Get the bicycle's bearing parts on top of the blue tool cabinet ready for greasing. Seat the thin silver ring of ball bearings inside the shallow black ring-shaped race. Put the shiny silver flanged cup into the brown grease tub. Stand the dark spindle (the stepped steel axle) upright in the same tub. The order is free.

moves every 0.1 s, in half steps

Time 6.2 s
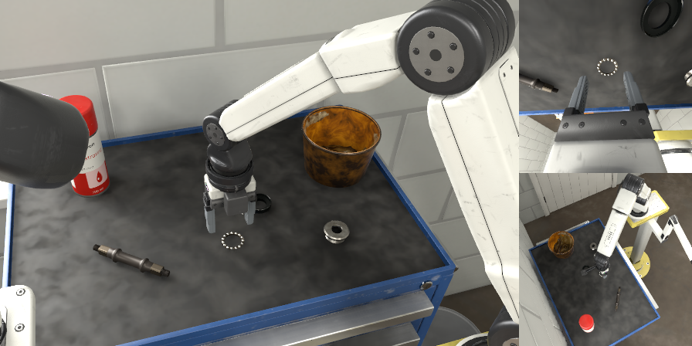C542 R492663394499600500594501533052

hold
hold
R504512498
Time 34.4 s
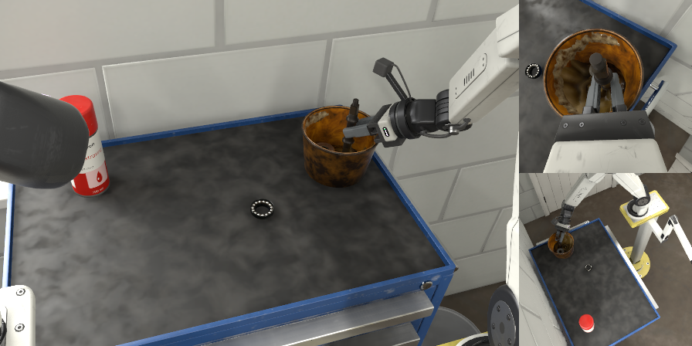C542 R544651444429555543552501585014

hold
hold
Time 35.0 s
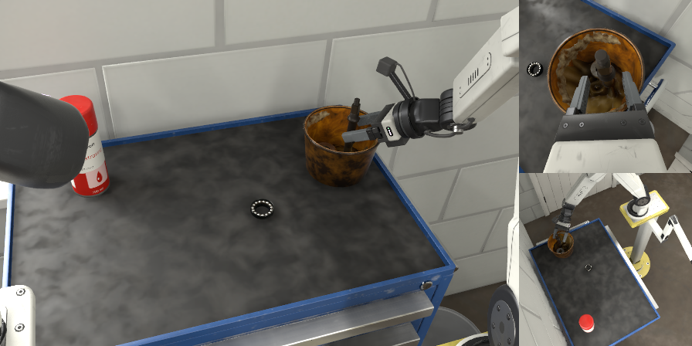C542 R546649442429555543552500585048

R535462479
R537452477
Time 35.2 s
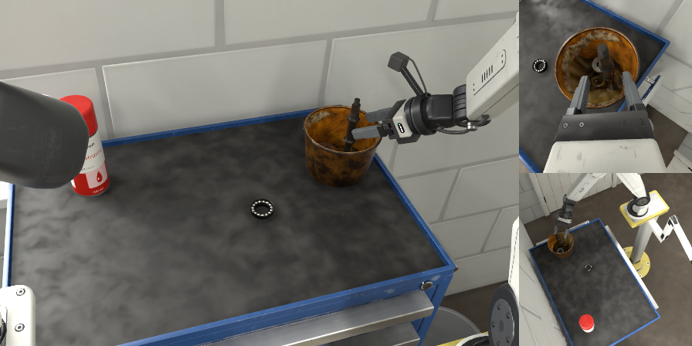C542 R550645440429555543552500585048

R541436474
R541420474
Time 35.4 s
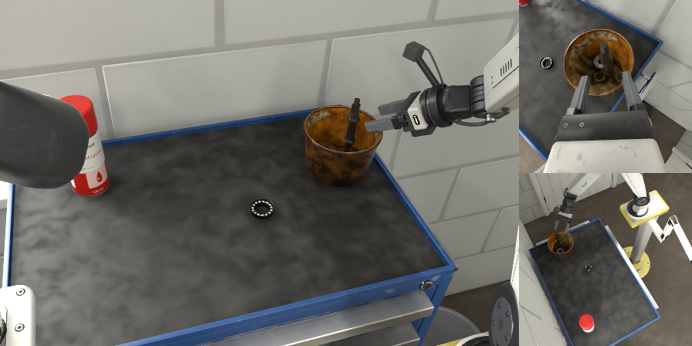C542 R554638437429555543552500585048

R539414474
R535418475
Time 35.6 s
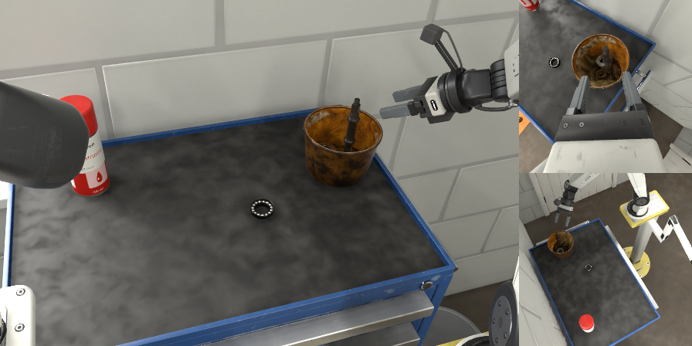C542 R558629435429555543552500585048

R527436481
R520458489
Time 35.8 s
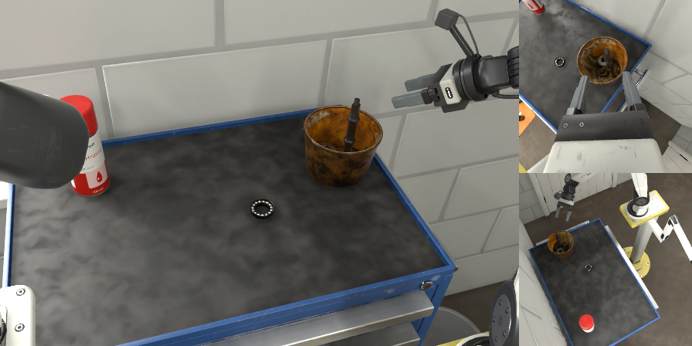C542 R561623433429555543552500585048

R510480496
hold
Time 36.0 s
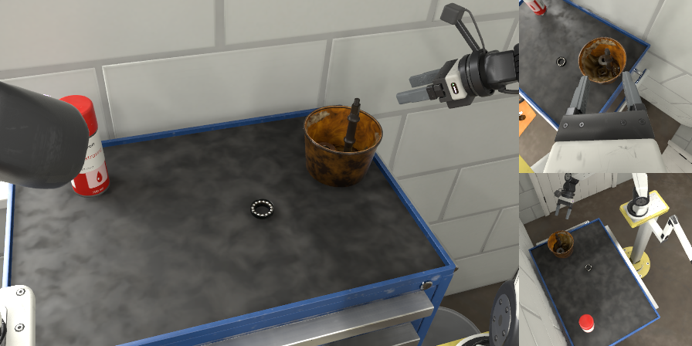C542 R562621433429555543552501585048

hold
hold
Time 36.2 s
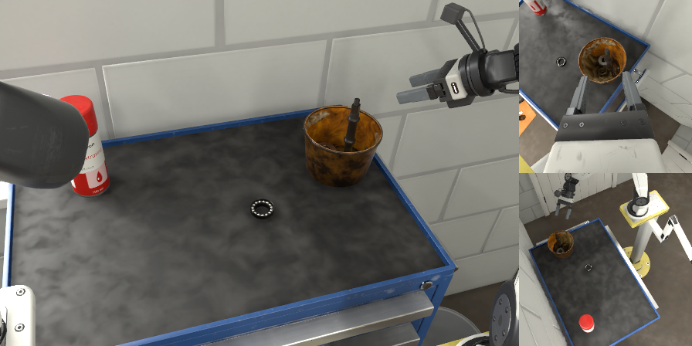C542 R562621433429555543552501585048

hold
hold
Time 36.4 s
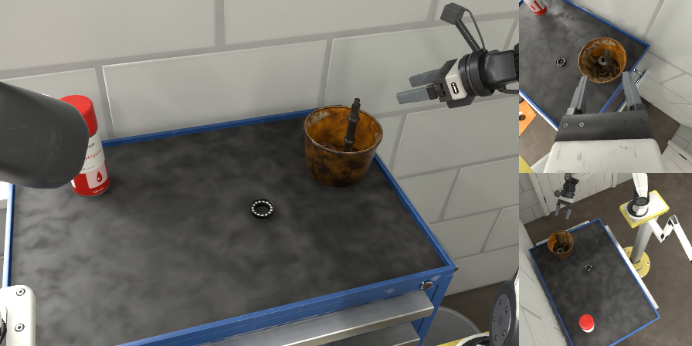C542 R562621433429555543552501585048

hold
hold
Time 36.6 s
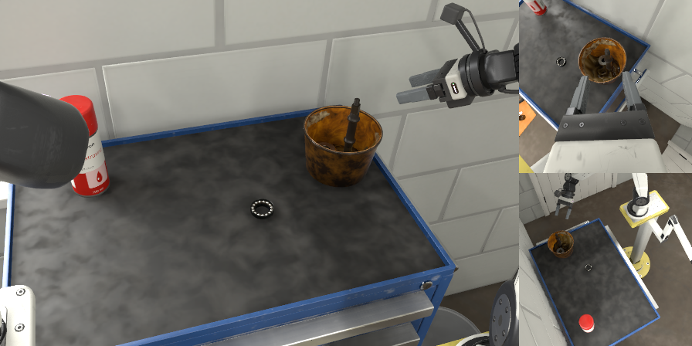C542 R562621433429555543552501585048

hold
hold
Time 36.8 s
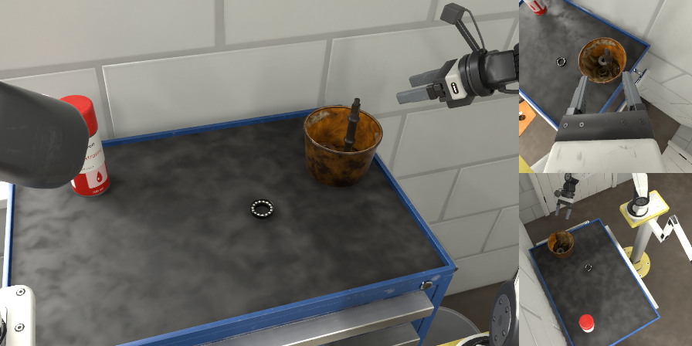C542 R562621433429555543552501585048

done
